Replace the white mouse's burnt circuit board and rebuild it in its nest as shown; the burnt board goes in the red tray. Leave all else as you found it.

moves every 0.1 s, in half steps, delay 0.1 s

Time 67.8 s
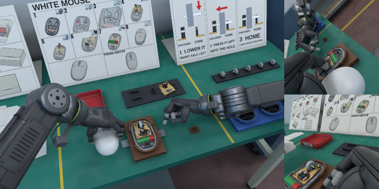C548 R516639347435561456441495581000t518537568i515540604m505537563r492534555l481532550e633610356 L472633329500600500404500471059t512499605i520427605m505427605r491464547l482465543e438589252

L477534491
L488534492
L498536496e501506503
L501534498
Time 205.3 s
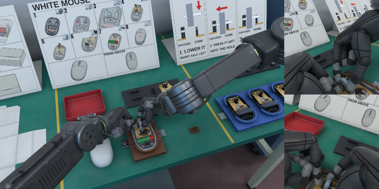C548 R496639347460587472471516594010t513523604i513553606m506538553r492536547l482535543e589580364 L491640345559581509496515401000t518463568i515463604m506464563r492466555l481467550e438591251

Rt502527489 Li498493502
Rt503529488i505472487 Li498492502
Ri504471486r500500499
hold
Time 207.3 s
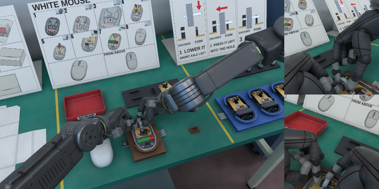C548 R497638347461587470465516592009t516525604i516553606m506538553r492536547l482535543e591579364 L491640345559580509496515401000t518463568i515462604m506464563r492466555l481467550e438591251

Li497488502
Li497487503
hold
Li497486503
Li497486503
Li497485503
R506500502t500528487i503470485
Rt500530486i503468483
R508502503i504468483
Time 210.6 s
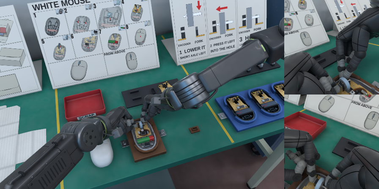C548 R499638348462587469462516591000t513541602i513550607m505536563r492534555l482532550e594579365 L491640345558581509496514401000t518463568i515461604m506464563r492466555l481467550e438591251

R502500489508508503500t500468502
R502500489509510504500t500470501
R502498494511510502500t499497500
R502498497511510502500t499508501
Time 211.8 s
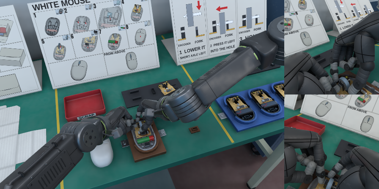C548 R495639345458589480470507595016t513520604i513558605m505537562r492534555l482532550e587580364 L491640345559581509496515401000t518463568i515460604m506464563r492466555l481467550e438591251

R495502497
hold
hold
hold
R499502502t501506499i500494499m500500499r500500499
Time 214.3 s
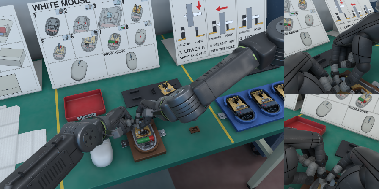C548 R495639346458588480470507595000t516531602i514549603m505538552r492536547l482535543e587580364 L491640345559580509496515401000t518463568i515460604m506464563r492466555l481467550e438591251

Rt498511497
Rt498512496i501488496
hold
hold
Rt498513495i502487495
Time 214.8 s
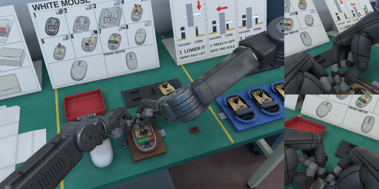C548 R495638346458588480470507595000t516532603i514548604m505538552r492536547l482535543e587580364 L491640345559580509496515401000t518463568i515460604m506464563r492466555l481467550e438591251

hold
Rt498511496i502488496
R508502503500498500500t498509497i502490497
R509502504502496501500t497507498i501492498
R509504504503494502500t497506498i501493498
R509504504503494502500
hold
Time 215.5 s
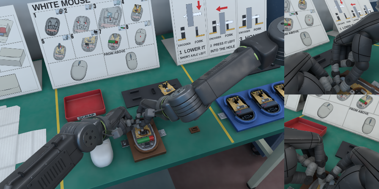C548 R495638346457588480467506594000t516531603i514548605m505538552r492536547l482535543e588580364 L491640345559580509496515401000t518463568i515460604m506464563r492466555l481467550e438591251

Rt496506499i501494498
Rt495505499i500494498
hold
Rm500500501
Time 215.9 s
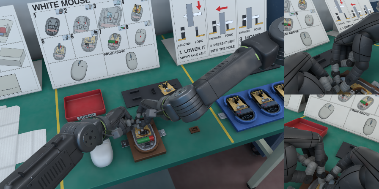C548 R495638346457588480466505594000t517531604i514549605m505538552r492536547l482535543e589581364 L491640345559580509496515401000t518463568i515460604m506464563r492466555l481467550e438591251

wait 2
R509504504503494499500t495506498i501493498
R511504505506488502500t495507498
R514504505508484503500
R515504506508484503500i501492497
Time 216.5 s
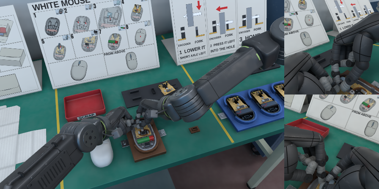C548 R495638346457588480462503592000t518532604i514549605m505538553r492536547l482535543e589580364 L491640345559580509496515401000t518463568i514460605m506464563r492466555l481467550e438591251

R517504507508484503500
R517504507508484503500t492506497i501491497m500500499 Li497486502
R517504507t494505498i500491497 Li497486502
hold
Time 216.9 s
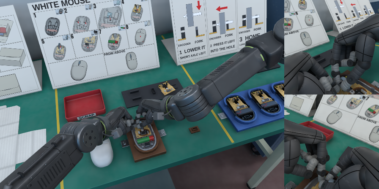C548 R496639346457588479453498588000t520533603i515550605m505538553r492536547l482535543e592581365 L491640345559580509496515401000t518463568i515460605m506464563r492466555l481467550e438591251

hold
hold
hold
R514504507506498502500t493505498i501489496
R517506507514496505500t493506498
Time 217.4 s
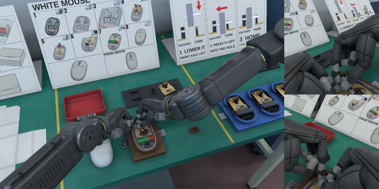C548 R496639346457588479451497587000t521534603i514550605m505538552r492536547l482535543e593581365 L491640345559580509495515401000t518463568i515460605m506464563r492466555l481467550e438591251

R517506507518494505500
R519506508521496505500
R519506508521496505500
R519506508520496506500e506504502
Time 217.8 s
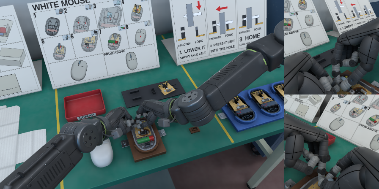C548 R497639346455588487448486584000t523535603i515551606m505538552r492536547l482535543e594582365 L491640345559580509495515401000t518463568i514460605m506464563r492466555l481467550e438591251

hold
hold
R516504511503502499500 Li496486502
R516504511
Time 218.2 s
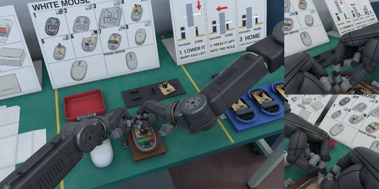C548 R497639345453588492447479582000t524536602i515552606m505538552r492536547l482535543e593582365 L491640345559580509495515401000t518463568i514459605m506464563r492466555l481467550e438591251

L501512503
hold
L501510503
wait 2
R516506511501498498500
R518508513503496499500
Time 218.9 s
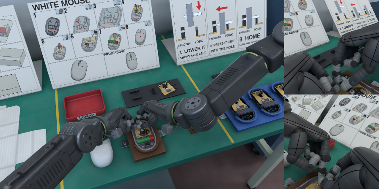C548 R497639345453588493446478582000t524536602i515552606m505538552r492536547l482535543e593582365 L491640345559580509495515401000t518463568i514459605m506464563r492466555l481467550e438591251

R518508512504494501500
R520508514504492501500
R519508515506492499500
R519508515506492499500
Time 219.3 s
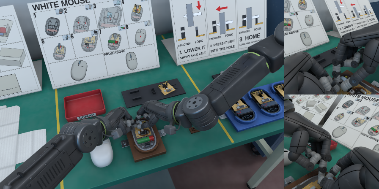C548 R497639345453588492442476578000t525537602i515552606m505538552r492536547l482535543e594582365 L491640345559580509495515401000t518463568i514459605m506464563r492466555l481467550e438591251

hold
hold
hold
hold
hold
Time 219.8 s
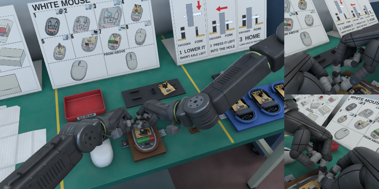C548 R497639345453588492439474575000t526538601i515553606m505538552r492536547l482535543e596582365 L491640345559580509495515401000t518463568i514459605m506464563r492466555l481467550e438591251

R514506512492512497500
R509504511483522496500
R506504509476530496500
R502502508475532495500
R501502506475532495500
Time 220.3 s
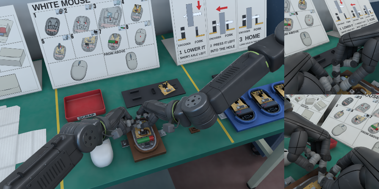C548 R497639345454588490445481582000t524537602i515552606m505538552r492536547l482535543e594582365 L491640345559580509495515401000t518463568i514459605m506464563r492466555l481467550e438591251

R499500504475530495500
R499500504475530495500
R498500503477528494500
R501500503483522496500
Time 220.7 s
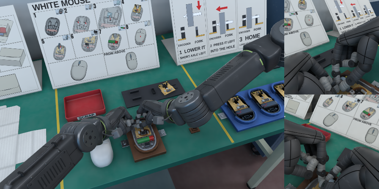C548 R496639346454588484460495591000t520534603i514549605m505538552r492536547l482535543e590582364 L491640345559581509495515401000t518463568i514460605m506464563r492466555l481467550e438591251

Rt497506498
hold
Rt499507497i501492497
Rt496502499i500494498m500500501l500499500
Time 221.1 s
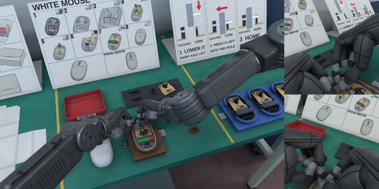C548 R495638346454587483469503595000t518534603i514548605m505538552r492536547l482535543e589583364 L491640345559581509495515401000t518463568i514460604m506464563r492466555l481467550e438591251

Rt496502499i501493498m500500502r500500501l500499501
Rt496503499i501492497m500500501
hold
hold
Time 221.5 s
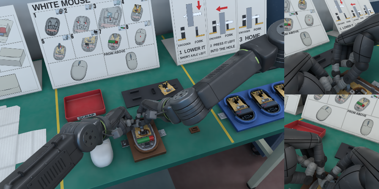C548 R495638346454587483469503595000t518535602i515548605m505538554r492536548l482534544e588583364 L491640345559581509495515401000t518463568i514460605m506464563r492466555l481467550e438591251

R501502498503500499500t496503499i500493498
R499500497507502500500t496498500i500498499m500499503r500499502l500500501
R498498496510502500500t496492502i499503501m500497505r500499503l501499505e483488496
R498496496510502500500t496490502i499505500m500499505r500498506l500499503e482480495
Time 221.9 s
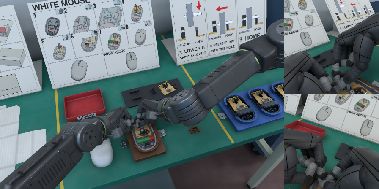C548 R495638346454587484469501595000t517535602i514548605m505537554r492536549l482534544e588582364 L491640345559581509495515401000t518463568i514460604m506464563r492466555l481467550e438591251

R498496496510502500500t496489502r500500503e477474494
R497494498510502500500i499504500m500500502r500500503l500500501e478474492
Rt499499500i499501500m500500502r500500502e485474494
Rm500500502e487480494 Li497486502
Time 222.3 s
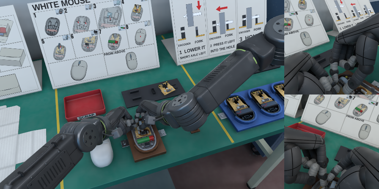C548 R494637345454588490470495595007t513525604i513553605m505536559r492535553l482533548e584579363 L491640345559581509495514401000t518463568i514460605m506464563r492466555l481467550e438591251

R502500501m500500502l500500501
hold
Rm500501501l501499502
hold
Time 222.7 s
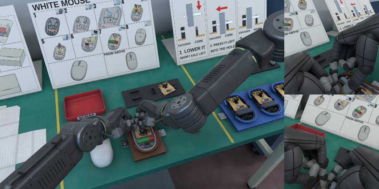C548 R494637345454588491470494595007t512526604i513553605m505536562r492534555l482533550e583576362 L491640345559581509495515401000t518463568i514460604m506464563r492466555l481467550e438591251

hold
hold
hold
R501502503
hold
hold
R500500500
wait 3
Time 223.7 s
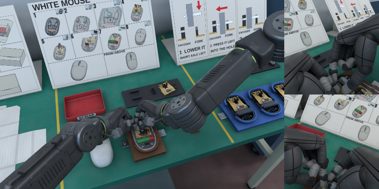C548 R494638345454588491470494595007t512526604i513553605m505537562r492534555l483532550e583576362 L491640345559581509495515401000t518463568i514460604m506464563r492466555l481467550e438591251

R502502501
R502504501
R502506501
R502508501
R502508501
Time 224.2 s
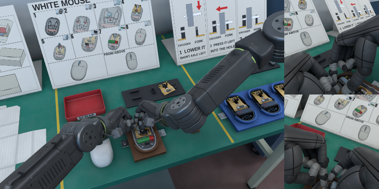C548 R494638345454588491470494595007t512526604i513553605m505537562r492534555l483532550e583577362 L491640345559581509495515401000t518463568i514460604m506464563r492466555l481467550e438591251

R500508500
R502500501
Rt500501500i500499500
Rt500505499i501495499m500500498r500500498l500500498
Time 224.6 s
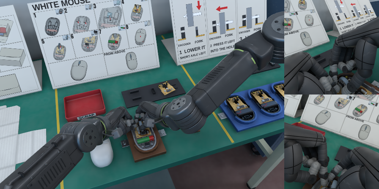C548 R494639345454588491470494595006t513526604i513553605m505537562r492534555l483532550e583577362 L491640345558581509496515401000t518463568i514460604m506464563r492466555l481467550e438591251

Rm500500497
Rr500500497l500500498
Rt500503499i500496499m500500497l500500498
Ri500497499r500500498 L502512501
Rm500500498r500500498l500501498
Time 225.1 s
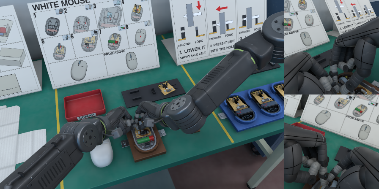C548 R494639345454588491470494595003t513529604i513551605m506537559r492534552l482532548e583577362 L491640345559581509495515401000t518463568i514460604m506464563r492466555l481467550e438591251

Rt500501500r500501498
R504500501 L502510501
R506502502
R508502503
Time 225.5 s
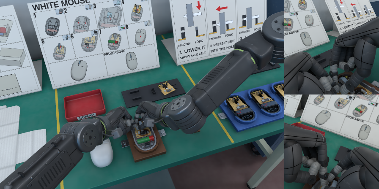C548 R494639345454588491470494595003t514529604i513551605m506537557r492535550l482533546e583577362 L491640345559581509496515401000t518463568i514460604m506464563r492466555l481467550e437591251

R508502503
Ri500498499
hold
hold
hold
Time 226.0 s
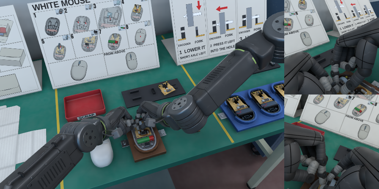C548 R495639345454588491470494595003t515529604i513551604m506537557r492535550l482533546e583577362 L491640345559580509496515401000t518463568i514460605m506464563r492466555l481467550e437591251

hold
R506500502504496501500
R509500504506492502500
R512502504506488502500
R511502505506488502500
hold
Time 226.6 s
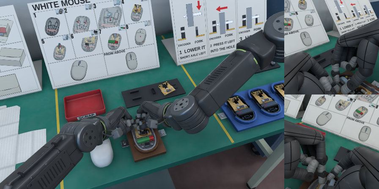C548 R495639345454588492467492594003t517529604i513551604m506537557r492535550l482533546e585577363 L491640345559580509496515401000t518463568i514460605m506464563r492466555l481467550e437591251

R509500504
R509500504500498500500 Li497486502
Li497486502
Li497486502
